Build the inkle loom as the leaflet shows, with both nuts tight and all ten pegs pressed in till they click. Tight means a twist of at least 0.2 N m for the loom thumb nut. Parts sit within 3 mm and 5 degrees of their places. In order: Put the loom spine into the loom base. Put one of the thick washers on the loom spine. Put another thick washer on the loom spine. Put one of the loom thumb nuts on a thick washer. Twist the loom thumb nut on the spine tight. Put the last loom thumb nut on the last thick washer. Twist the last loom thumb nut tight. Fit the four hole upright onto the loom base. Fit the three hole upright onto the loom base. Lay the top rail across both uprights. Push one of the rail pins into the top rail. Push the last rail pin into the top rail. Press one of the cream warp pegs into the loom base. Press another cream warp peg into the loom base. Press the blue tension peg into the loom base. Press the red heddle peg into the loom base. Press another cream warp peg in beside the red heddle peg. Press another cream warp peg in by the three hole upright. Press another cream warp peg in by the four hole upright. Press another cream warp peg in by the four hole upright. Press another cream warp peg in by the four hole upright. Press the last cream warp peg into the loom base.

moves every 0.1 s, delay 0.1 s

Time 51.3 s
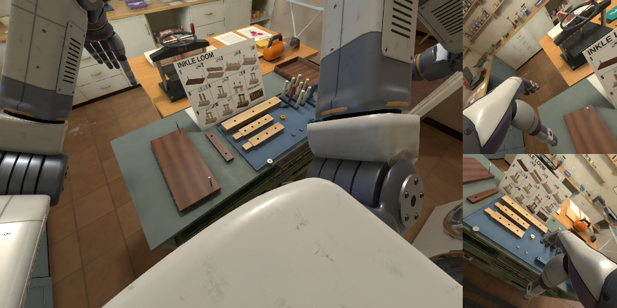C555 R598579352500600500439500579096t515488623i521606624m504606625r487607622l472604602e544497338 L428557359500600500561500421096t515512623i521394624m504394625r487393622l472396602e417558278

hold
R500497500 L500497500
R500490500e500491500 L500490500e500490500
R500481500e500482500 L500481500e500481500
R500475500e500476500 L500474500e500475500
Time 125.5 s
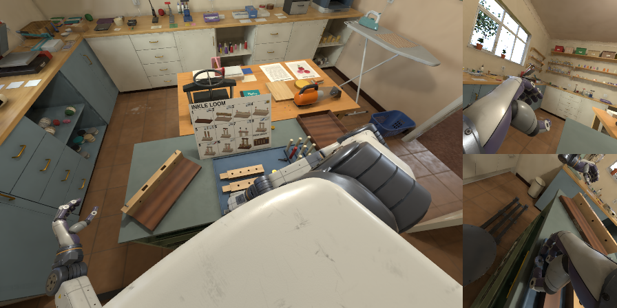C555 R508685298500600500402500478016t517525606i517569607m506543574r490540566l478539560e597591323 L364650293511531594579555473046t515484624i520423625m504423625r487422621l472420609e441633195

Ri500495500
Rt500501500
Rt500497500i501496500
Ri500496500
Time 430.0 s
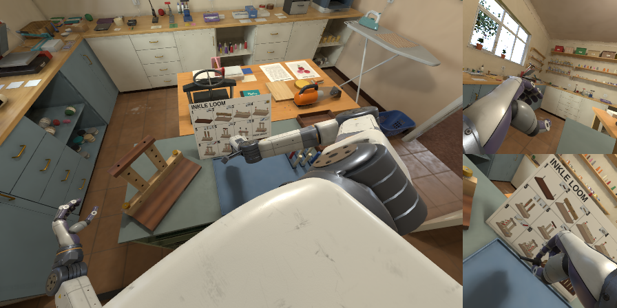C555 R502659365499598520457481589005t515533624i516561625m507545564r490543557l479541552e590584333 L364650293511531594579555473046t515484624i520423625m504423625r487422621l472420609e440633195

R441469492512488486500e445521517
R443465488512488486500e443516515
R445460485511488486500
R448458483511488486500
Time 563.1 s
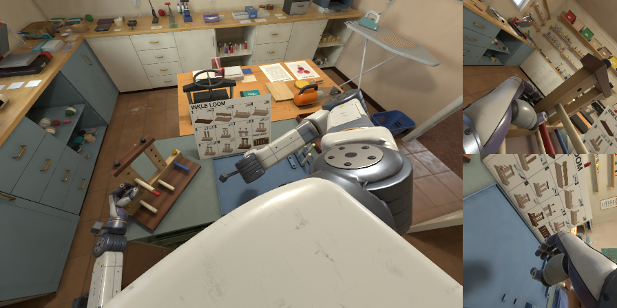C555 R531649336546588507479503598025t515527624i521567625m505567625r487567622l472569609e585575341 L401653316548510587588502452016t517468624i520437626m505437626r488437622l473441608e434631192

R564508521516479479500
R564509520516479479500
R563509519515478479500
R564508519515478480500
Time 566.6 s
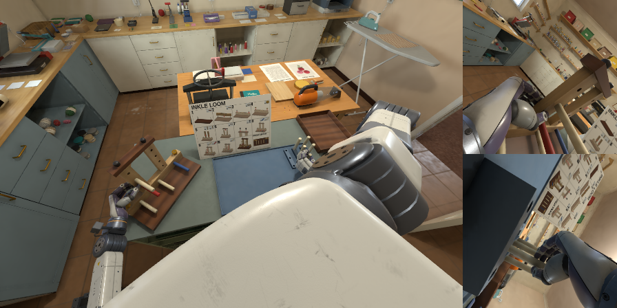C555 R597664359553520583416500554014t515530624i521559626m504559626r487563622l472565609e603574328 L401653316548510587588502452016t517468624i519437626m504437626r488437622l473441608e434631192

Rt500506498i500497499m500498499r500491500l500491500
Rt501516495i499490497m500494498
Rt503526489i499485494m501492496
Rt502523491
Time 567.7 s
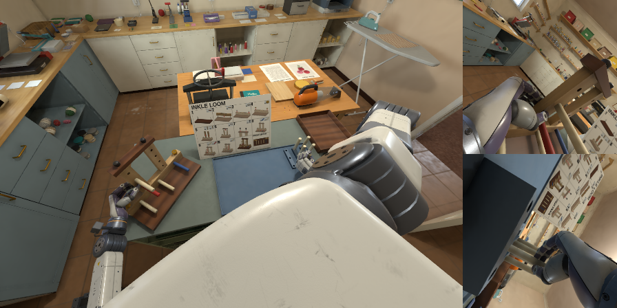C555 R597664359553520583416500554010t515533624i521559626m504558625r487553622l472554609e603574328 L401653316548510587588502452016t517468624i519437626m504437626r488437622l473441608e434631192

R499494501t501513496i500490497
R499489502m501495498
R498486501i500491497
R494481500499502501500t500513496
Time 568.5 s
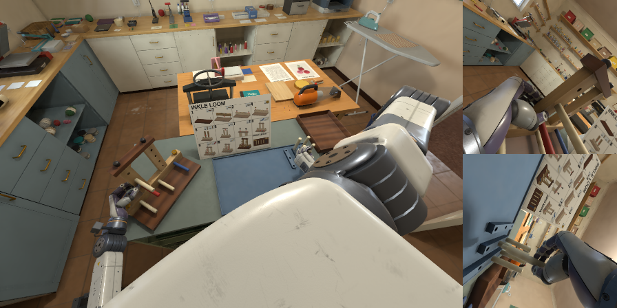C555 R589653356558530575421497562010t515532624i521558626m504558625r487553622l472554609e607563327 L401653316548510587588502452016t517468624i519437626m504437626r488437622l473441608e434631192

R437487483485523520500
R436489483484523520500
R436490485484522520500t501513496e479516517
R435491486484523520500e474520520
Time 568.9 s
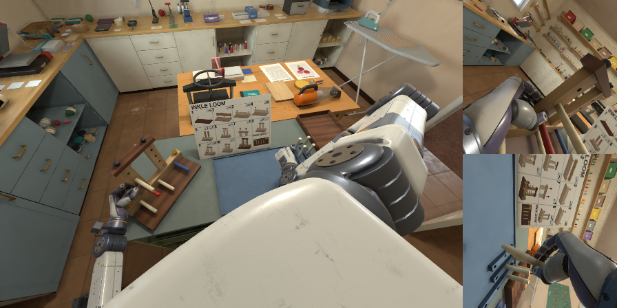C555 R568650349566557550443494582011t515533624i521558626m504558625r487553622l472554609e605564329 L401653316548510587588502452016t517468624i519437626m504437626r488437622l473441608e434631192

R436491486485523519500e471521522
R438490485484523519500
R439489485484523520500
R439489485484523520500
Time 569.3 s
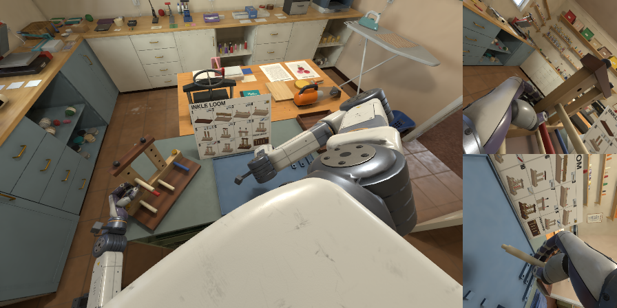C555 R542646341557581515472502596011t515533624i521558626m504558625r487553622l472554609e593572337 L401653316548510587588502452016t517468624i519437626m504437626r488437622l473441608e434631192

R438490484484523519500
R438491484485522518500e464517514
R440492485486519517500
R440492485488517515500
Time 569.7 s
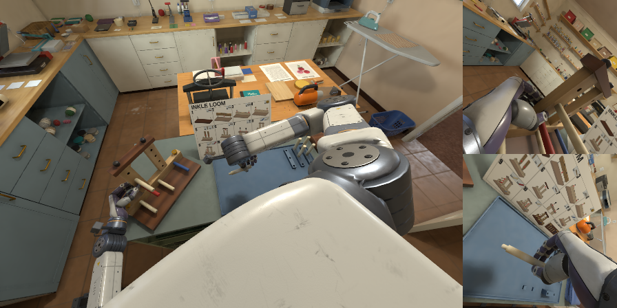C555 R514642332529593479503521598011t515533624i521558626m504558625r487553622l472554609e579580343 L401653316548510587588502452016t517468624i519437626m504437626r488437622l473441608e434631192

R439491484488516514500e459519507
R439491482489516513500e456511509
R439491481489515513500e458509507
R439492481490515513500e460513502
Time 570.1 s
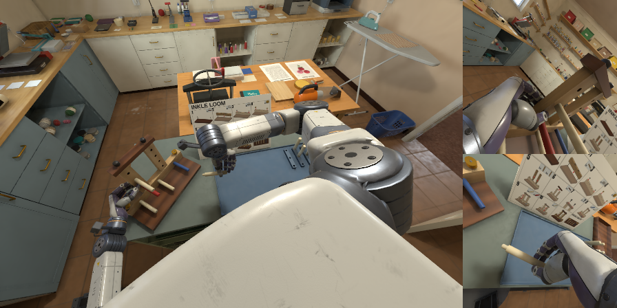C555 R489638324504592460519538590011t515533624i521558626m504558625r487553622l472554609e563586346 L401653316548510587588502452016t517468624i519437626m504437626r488437622l473441608e434631191

R439494483490515514500
R440494484490515514500
R440494483489515514500
R441494482489515513500
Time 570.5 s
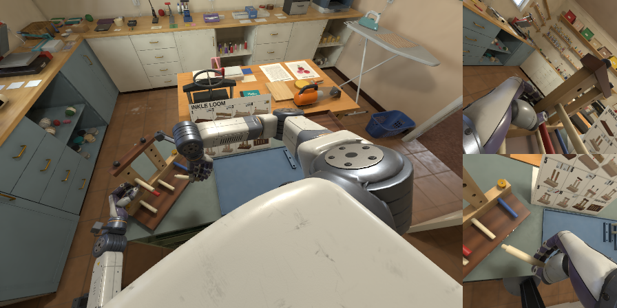C555 R466635317481585450527553580011t515533624i521558626m504558625r487553622l472554609e547593345 L401653316548510587588502452016t517468624i519437626m504437626r488437622l473441608e434631192

R441495482490516513500e465516488
R443495483491515513500e467514487
R446495486491513512500e469517482
R456497494494509508500e474514484
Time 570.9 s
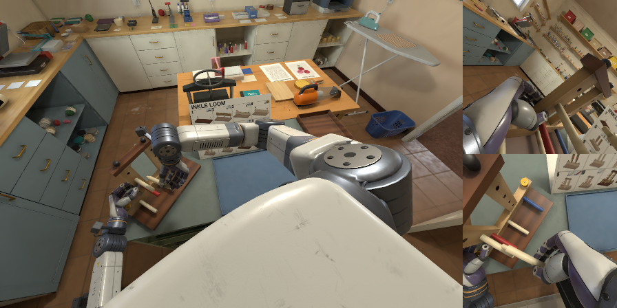C555 R439632308453570446531570564011t515533624i521558626m504558625r487553622l472554609e532599340 L401653316548510587588502452016t517468624i519437626m504437626r488437622l473441608e434631191

R467499502497505505500
R479500507499502502500
R486500506
R493501504
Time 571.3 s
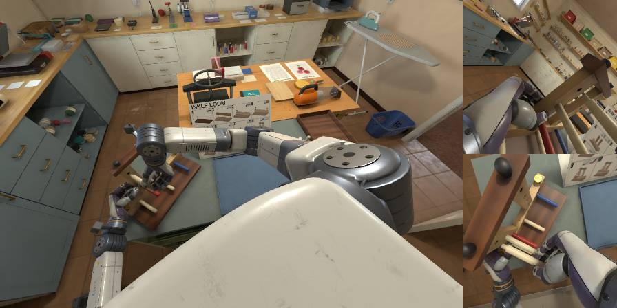C555 R427631308446564446531575558011t515533624i521558626m504558625r487553622l472554609e523602336 L401653316548510587588502452016t517468624i519437626m504437626r488437622l473441608e434631191

hold
hold
hold
Ri499491497
hold
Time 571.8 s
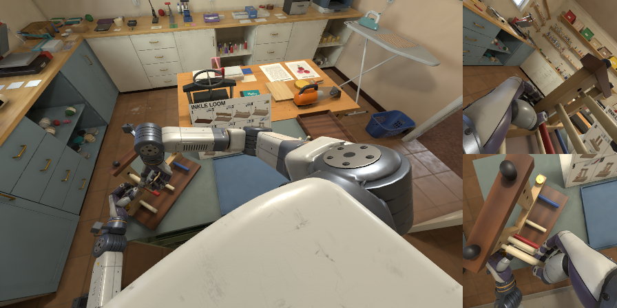C555 R426631308446564446531575558011t515533624i521558626m504558625r487553622l472554609e522602335 L401653316548510587588502452016t517468624i519437626m504437626r488437622l473441608e433631191

hold
hold
R498501503
R498500504500499500500
R497500504
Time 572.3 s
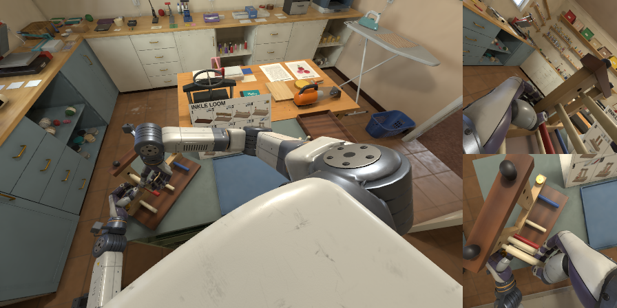C555 R426631308446564446531575558011t515533624i520558626m504558625r487553622l472554609e522602335 L401653316548510587588502452016t517468624i519437626m504437626r488437622l473441608e434631191

R497500503
R496501502
R496501502
R495501503
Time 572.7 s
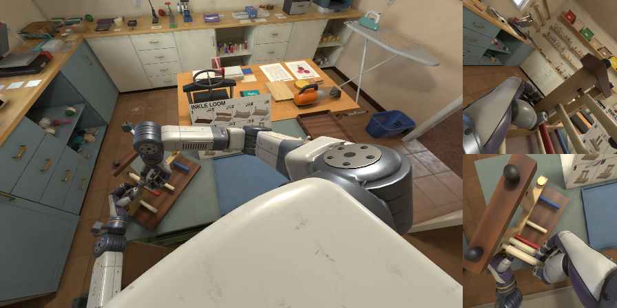C555 R425630309446564446531575558011t515533624i520558626m504558625r487553622l472554609e521602336 L401653316548510587588502452016t517468624i519437626m504437626r488437622l473441608e434631191

R495500503
hold
hold
hold
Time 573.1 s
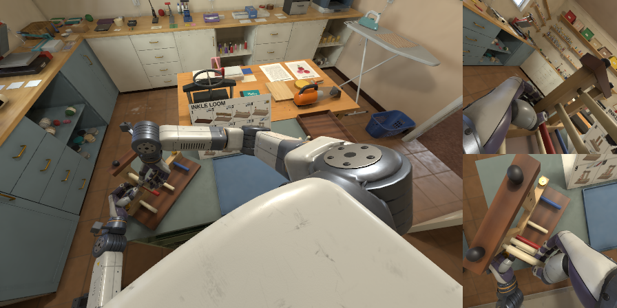C555 R424630309446564445531575558010t515533624i520558626m504558625r487553622l472554609e520601335 L401653316548510587588502452016t517468624i519437626m504437626r488437622l473441608e433631192

hold
R499500502
R499500501
R500500501
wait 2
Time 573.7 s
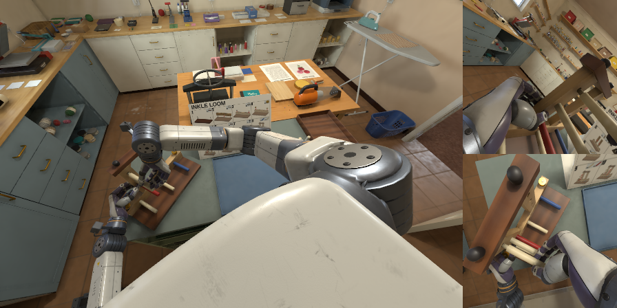C555 R424630309446564446531575558010t515533624i520558626m504558625r487553621l472554609e521601335 L401653316548510587588502452016t517468624i519437626m504437626r488437622l473441608e434631191

hold
R497501502i500490496m500495498r501501501
R494501503500500501500
R492501504
R493501505
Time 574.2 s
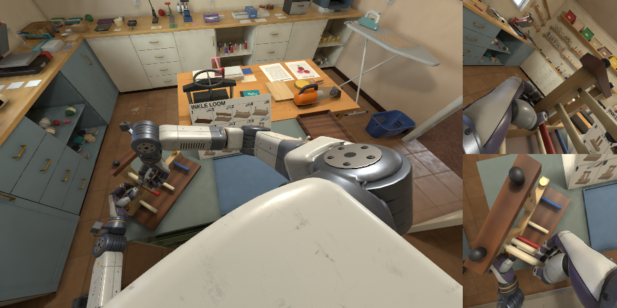C555 R423630310446564445530575559010t515533624i521558625m504558625r488553622l472554609e520601335 L401653316548510587588502452016t517468624i519437626m504437626r488437622l473441608e434631191

R494500505t501514496
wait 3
R499501501500500500500
hold
hold
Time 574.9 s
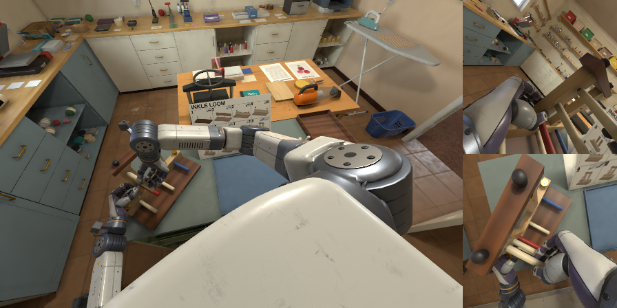C555 R422630310446564445530575558010t515533624i521558625m504558625r488554622l472554609e519601335 L401653316548510587588502452016t517468624i519437626m504437626r488437622l473441608e433631192

hold
R499501501
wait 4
Rt501507498i500495498m500497499
Rt499500500i500499500m500499500
Rt500498500i500502500m500502500r500502500l500502500 Lt501470486i501521492
Rt500496500i500504500m500504500r500504500l500505500
Rt500494500i500508500m500508500r500510500l500510500
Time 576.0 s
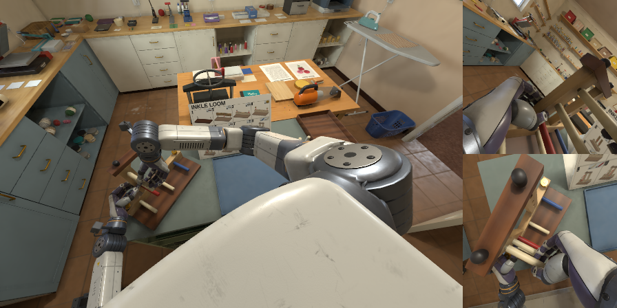C555 R423631310446564445530575559013t515531624i521559626m504559626r488554622l472555609e520601335 L401653316548510587588502452016t517468624i520437626m504437626r488437622l473441608e434631191

Rt500496500i500508500m500508500r499518501l500513500
Ri500505500m500504500r500514499
Ri500501500
R502500499r500499499 Lt500470487m500507498
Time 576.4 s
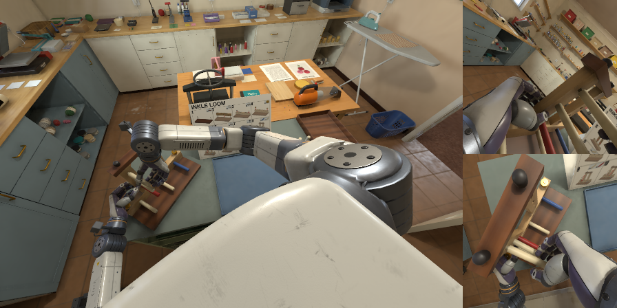C555 R423631310446564445530575559026t515526624i521568625m504567626r487570622l472568609e520601335 L401653316548511587588502452016t518468624i523437626m504437626r488437622l473441608e433631191

R507499496r500497500
R513499493t500501500
R518500491r500498500
R517499489500500500500
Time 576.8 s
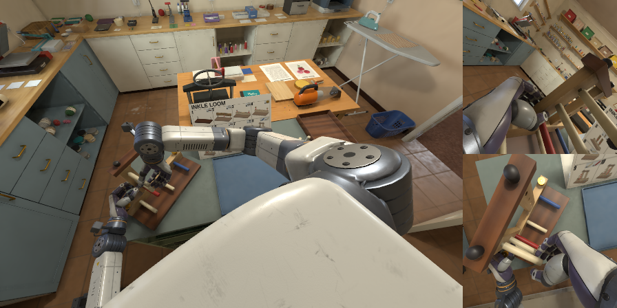C555 R426630308446564446530575559025t515526624i521567626m504567626r487568622l472569609e522602335 L401653316548511587587502452016t518468624i523437626m504437626r488437622l473441608e433631191

R510496489
R502494490
R496493492
R496494495
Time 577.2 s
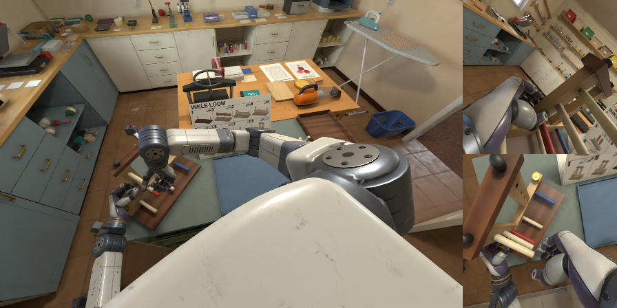C555 R430628304445564446530575559025t515527624i521567626m504567626r487567622l472569609e525603335 L401653316548511587587502452016t518468624i523437626m504437626r488437622l473441608e433631191

R497497498
hold
hold
R499502502
R498504503 L501508499
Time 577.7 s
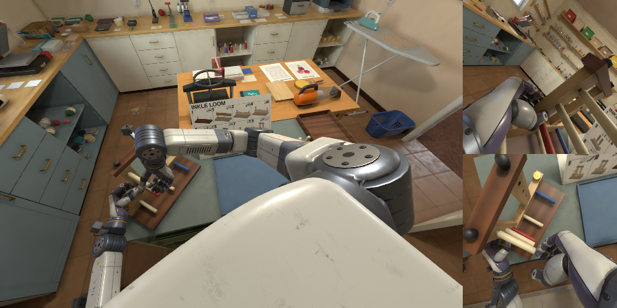C555 R430627303446564446530575559025t515527624i521567626m504567626r487567622l472569609e523603335 L401653316548511587587502452016t518468624i523437626m504437626r488437622l473441608e433631191

R497503503
R495500504
R493498504 L502508499t501470486i497522491
R491498504 L503508498
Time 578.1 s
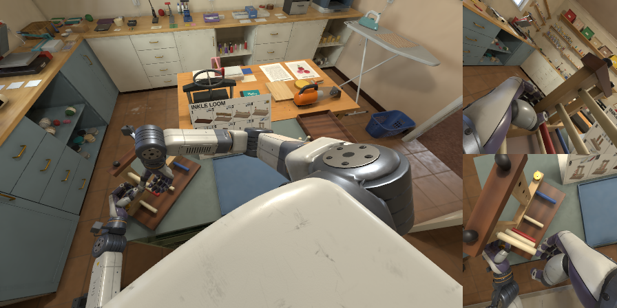C555 R429627303446564446530575559025t515527624i521567626m504567626r487567622l472569609e523603335 L401653316548511587587502452016t518468624i523437626m504437626r488437622l473441608e433631191

R491498504 L504508497t501472488i498521492m500510495r500504499
R490497506 L505509497
R490497506 L506509496
R491497506 L507508496
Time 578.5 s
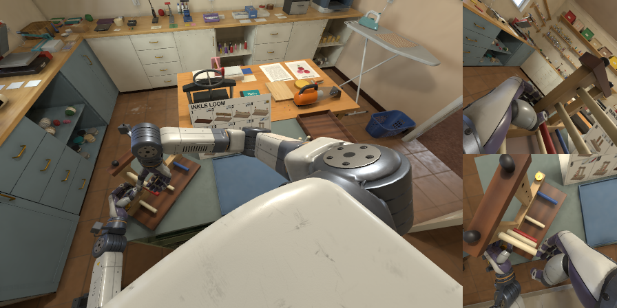C555 R427627304446564445530575558024t515527624i519567625m504567626r487567622l472569609e521602335 L401653316547511587588502452016t518467623i520436626m504436626r488436622l473441608e434631191

L508508495
R494498504i503501500
hold
hold
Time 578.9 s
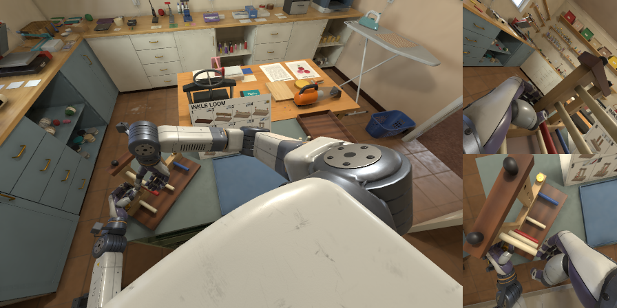C555 R426626304447564445531575558024t515527624i519566625m504567626r487567622l472569609e520602334 L401653316547511587588503452016t518465623i520434627m504435626r487436622l473441608e434631191

Ri504501500
R497499502 L507508496
R501499499i504501501 L506508496
R509499497501500501500i504501501 L505508497
R517500497502499500500i504501501 L503508498
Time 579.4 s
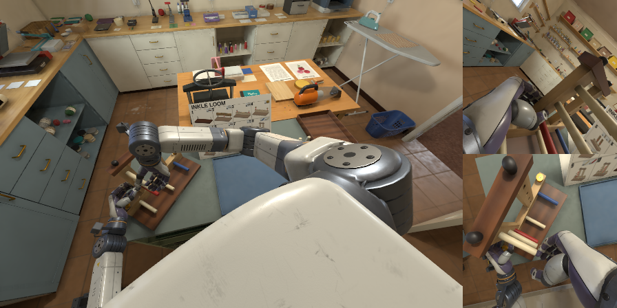C555 R426626304447564445531575558024t515527624i520566625m504567626r487567622l472569609e520602334 L401653316548511587588503452016t518465623i520434627m504435626r487436622l473441608e434631191

R529503502503495495500e519496509 L501508499
R542506511505490490500i499500500e524489515 L500508500
R551507521507487486500i497499500e528481521 Lt501472488i500521493m500509497
R555508526508485484500e531470526
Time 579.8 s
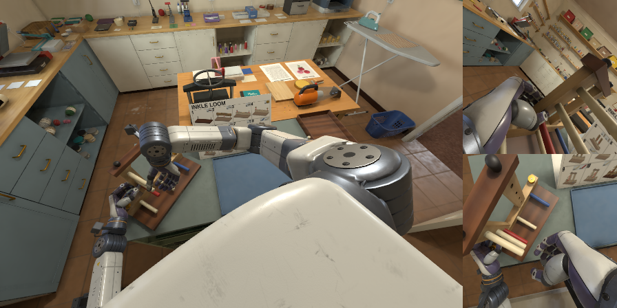C555 R436627304451568445531572562025t515527624i524567626m504567626r487567622l472569609e528601338 L401653316548511587587502451016t518467624i520437626m504436625r487437622l473441608e434631191

R556509528508484482500e531460528
R556511528508484482500e529455526
R555511527508484482500e525455522
R554510525508485482500e523462516
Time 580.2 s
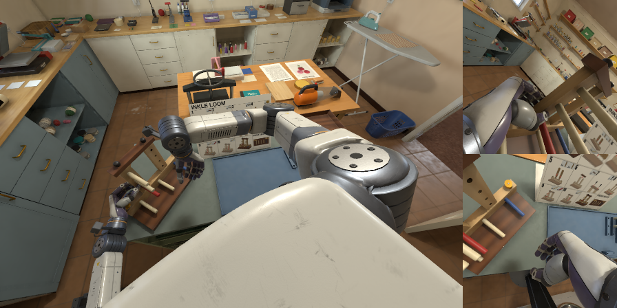C555 R462631316483583447531555577024t515527624i521566626m504567626r487567622l472569609e540587348 L401653316548511587587502452016t518468624i523437627m503437626r488437622l473441608e433631191

R554509525508485482500e521464512
R555508525508485482500e520468508
R555508526508485482500e520470506
R555510526509484482500e521481502
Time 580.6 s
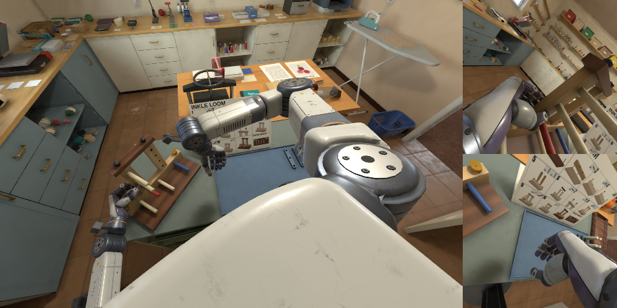C555 R485635326514589457525539589024t515527624i521566626m504567626r487567622l472569609e549572354 L401653316548511587587502452016t518468624i523437627m503437626r488437622l473441608e433631191

R555512526509484482500e520482501
R556513524508485482500e520484500
R557512524508485482500e522487498
R558512522509485482500e524496495
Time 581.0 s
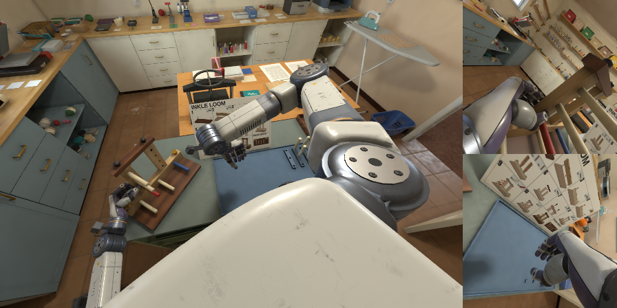C555 R506639335539587471514525596024t515527624i521566626m504567626r487567622l472569609e558564354 L401653316548511587587502452016t518468624i523437627m503437626r488437622l473441608e433631191

R558511521509485483500e527498493
R558512522508485483500e530500491
R558512523508484483500
R556512523508484482500
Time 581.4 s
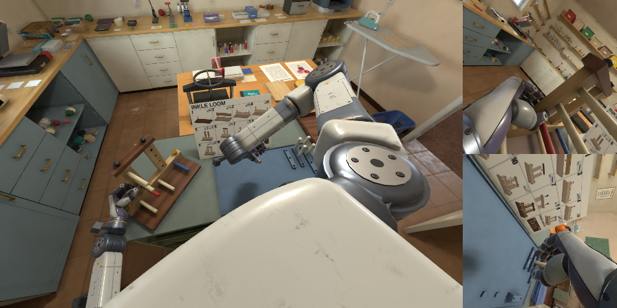C555 R534644346566575495496511599024t515527624i521566626m504567626r487567622l472569609e569562352 L401653316548511587587502452016t518468624i523437627m503437626r488437622l473441608e433631191

R555512522509485483500e532508484
R555513522509485483500e540512478 Lt502471487i497520492
R558514522509485483500e543513473
R560513523508484483500e541508471
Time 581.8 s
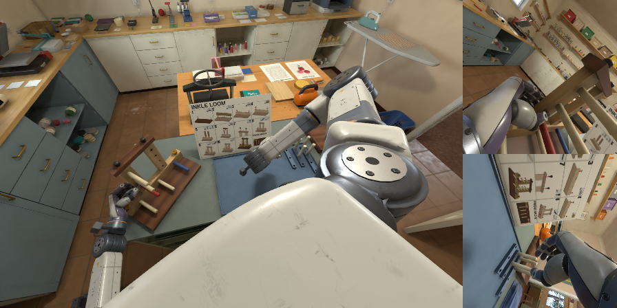C555 R554647355579559515479503598024t515527624i521566626m504567626r487567622l472569609e583564346 L401653316548511587587502451016t518468624i523437627m503437626r488437622l473441608e433631191

R561513524509484483500e535505473
R560512525509484483500e527501478
R553511522508486485500e519500484
R541509519506489488500e511502490
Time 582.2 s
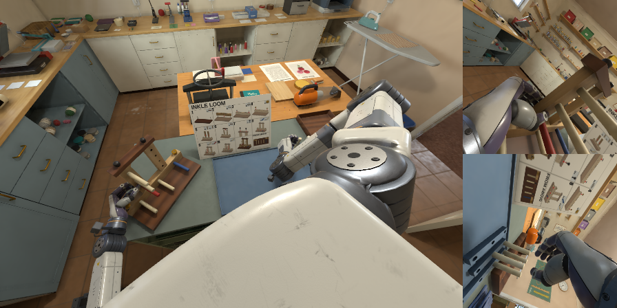C555 R581652367585533542456499590024t515527624i521566626m504567626r487567622l472569609e597567336 L401653316548511587587502452016t518468624i520437626m503437626r487437622l473441608e433631191

R525507512503493493500
R511504507501497497500
hold
hold
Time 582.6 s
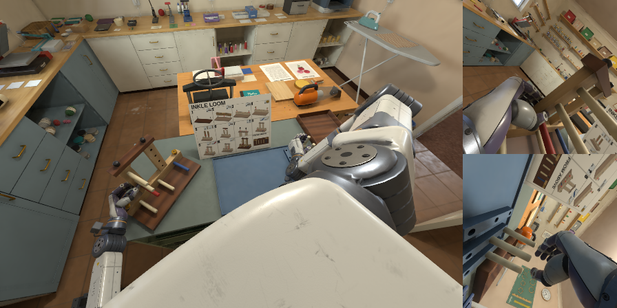C555 R593654372583520552446500584024t515527624i521566626m504567626r487567622l472569609e600567333 L401653316548511587588502452016t518468624i520437626m503437626r487437622l473441608e433631191

R499500501500500500500
R499501501
R499504500
R499507500
R499512500 Lt502470487r500503499
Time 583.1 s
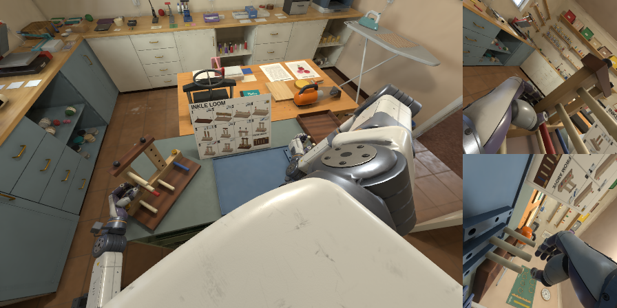C555 R594654372583520552446500584024t515527624i521566626m504567626r487567622l472569609e600567333 L401653316548511587588502452016t518468624i520437626m503437626r487437622l473441608e433631191

R499515501
R499517501
R499515501
R499512501
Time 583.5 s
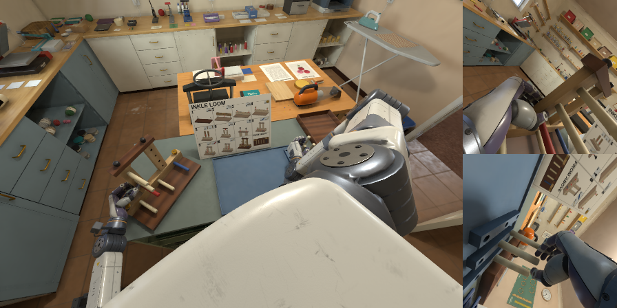C555 R594659372583520552446500584024t515527624i521566626m504567626r487567622l472569609e597572334 L401653316548511587588502452016t518468624i520437626m503437626r487437622l473441608e433631191

R499508501
R499505501
R499502501
hold
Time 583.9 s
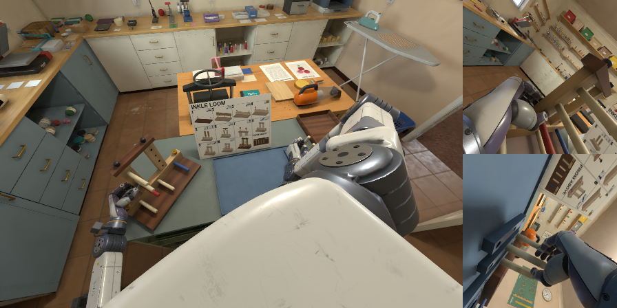C555 R594663372583520552446500584024t515527624i521566626m504567626r487567622l472569609e595575335 L401653316548511587588502452016t518468624i520437626m503437626r487437622l473441608e433631191

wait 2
R499500501
hold
R499499501
hold
R499500501
hold
